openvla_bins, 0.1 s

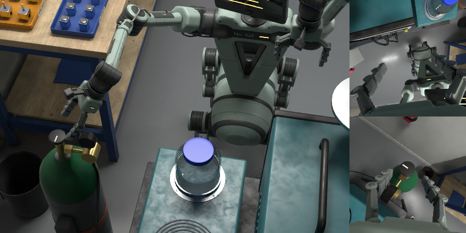R -330 24 1772, -57 60 55, -24 -77 59, 83. L 372 -165 1712, 2 61 79, -98 -14 13, 116. Camera 2500, -2 -61 -79

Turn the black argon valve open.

124 132 132 128 128 128 164 128 128 128 128 128 128 255
